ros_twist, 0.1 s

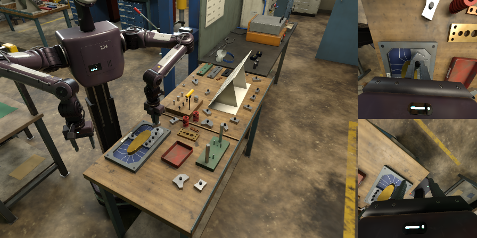R 476 -243 1081, 0 1 -100, -36 -93 -1, 59. L 374 161 958, 0 1 -100, 94 35 0, 12. Base. Camera 1315 -316 1826, -64 43 -63, 57 82 -2

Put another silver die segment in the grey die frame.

right_twist: {linear: {x: 0.000, y: 0.000, z: 0.000}, angular: {x: 0.00, y: 0.00, z: 0.00}}
right_gripper: {position: 0.059}
left_twist: {linear: {x: -0.054, y: -0.025, z: 0.010}, angular: {x: 0.01, y: 0.01, z: 0.69}}
left_gripper: {position: 0.000}
cmd_vel: {linear: {x: 0.000, y: 0.000}, angular: {z: 0.00}}
